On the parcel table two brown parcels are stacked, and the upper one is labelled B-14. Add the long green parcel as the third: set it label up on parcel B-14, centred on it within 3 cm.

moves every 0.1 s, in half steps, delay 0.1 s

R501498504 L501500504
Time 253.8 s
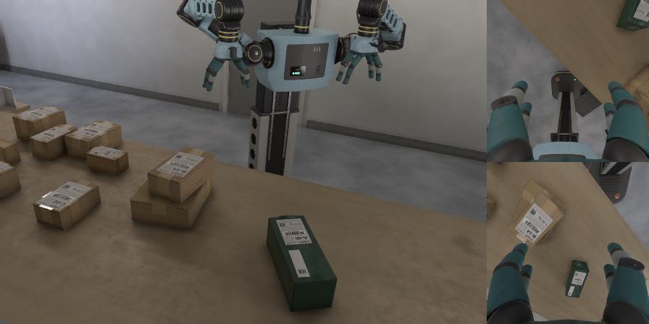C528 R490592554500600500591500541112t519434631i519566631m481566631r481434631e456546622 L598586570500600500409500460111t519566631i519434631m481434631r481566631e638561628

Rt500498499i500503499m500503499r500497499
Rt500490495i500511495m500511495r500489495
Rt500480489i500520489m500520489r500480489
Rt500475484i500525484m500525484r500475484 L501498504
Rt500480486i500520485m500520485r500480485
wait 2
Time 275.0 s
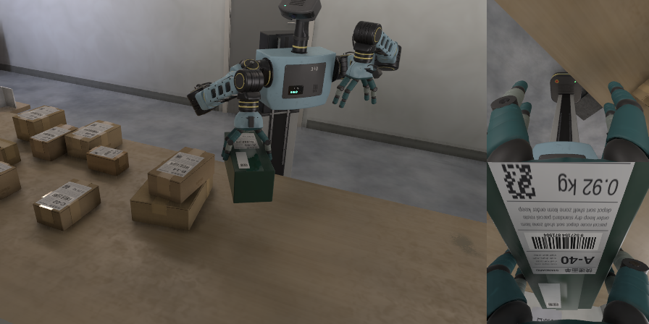C528 R506634517504597476599500513112t518429626i519563631m481562632r481430628e469616586 L598606570500600500409500460111t519566631i519434631m481434631r481566631e639580629

R369464575503544501500
R369468575503542501500
R367474573501542502500
R367478573501542502500
R369484573501542502500
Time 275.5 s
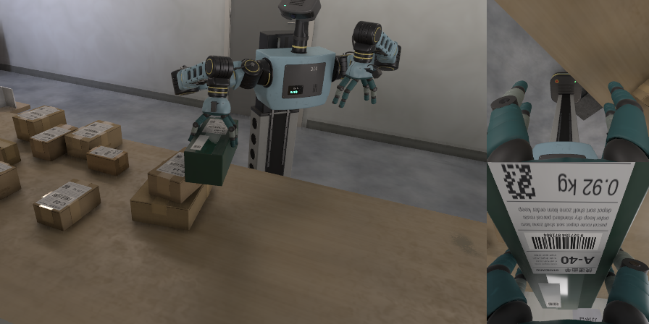C528 R480629530497597476599499483112t518429626i519563631m481562632r481430628e450606604 L598606570500600500409500460111t519566631i519434631m481434631r481566631e639580629

R377492572503540501500
R396506566502532499500i500466505m500456503r500544507
R419518553500522500500
R449528537
R476532521501506502500
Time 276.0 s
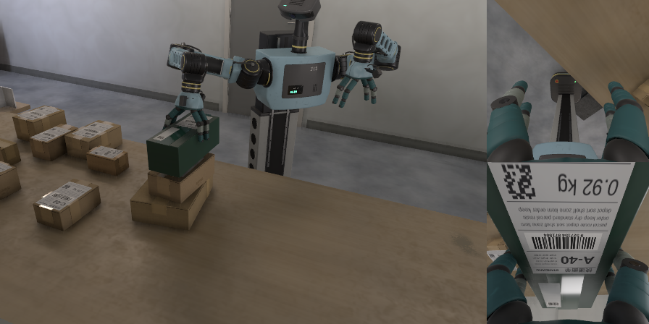C528 R458631542492597477592499461112t518429626i519563631m481562632r481430628e443589627 L598606570500600500409500460111t519566631i519434631m481434631r481566631e639580629

R494530513
R501526508
R503520508
R503516508
hold
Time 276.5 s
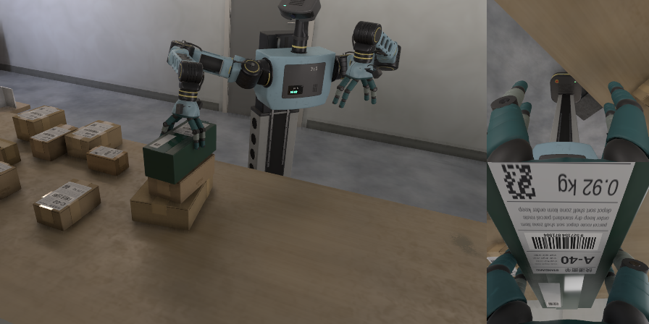C528 R456638543491597478592500460112t518429626i519563631m481562632r481430628e443588630 L598606570500600500409500460111t519566631i519434631m481434631r481566631e639580629

hold
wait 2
R501502504t500510504i500484504m500478504r500522506
R503500503t500500501i500499500m500499500r500501500
Rt500498499i500502500m500502500r500498499
R501496504t500496498i500504500m500504499r500496497
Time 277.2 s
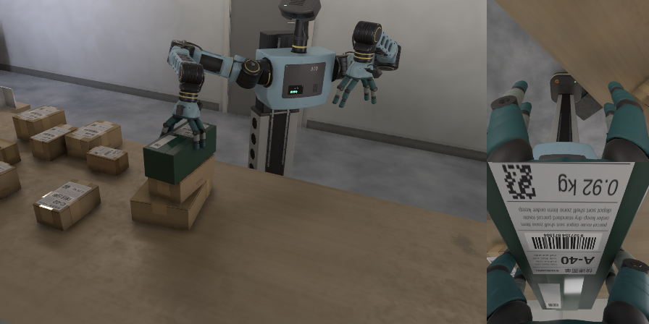C528 R456639543490597478592500460112t518426625i519565630m481564631r481428627e443588630 L598606570500600500409500460111t519566631i519434631m481434631r481566631e639580628

Rt500496498i500503500m500503499r500496497
R501490504m500502499
R502474506t500498499r500498499
R502450506t500501500m500501500e499508496
R504420511t500504502i500502499m500503499
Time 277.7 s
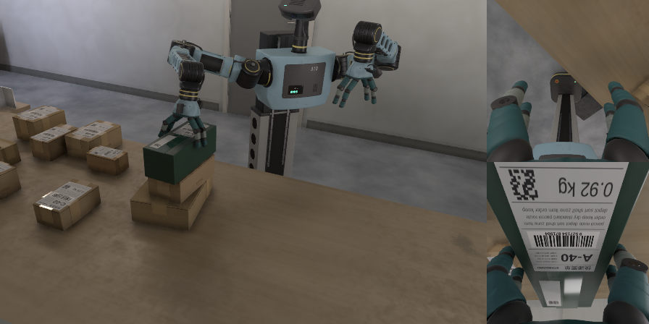C528 R456637544491597478592500460112t518422623i519569629m481567630r481424624e443588630 L598606570500600500409500460111t519566631i519434631m481434631r481566631e639580628

R511396519t500503502i500510494m500510494r500499500
R518382534t500500501m500510494
R522384545t500498499r500498499
R523402549
R525428547t500498499i500501499
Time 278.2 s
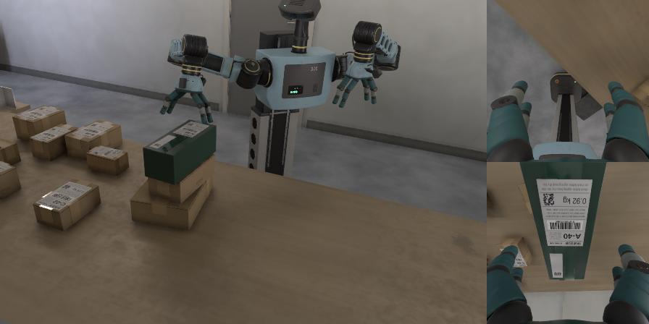C528 R459617549490597478592500460112t518423624i519578624m481577625r481422624e443587631 L598606570500600500409500460111t519566631i519434631m481434631r481566631e638580628

R517458532m500501499e503486509
R511480519
R505492509
hold
hold
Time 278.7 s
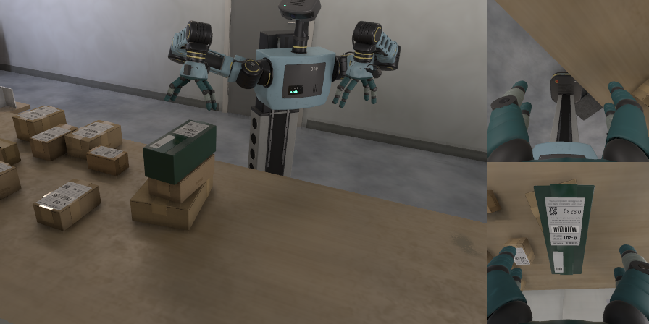C528 R461610553490597478592500460112t518421623i519579624m481578623r481421623e444585633 L598606570500600500409500460111t519566631i519434631m481434631r481566631e638580628

hold
hold
hold
hold
hold
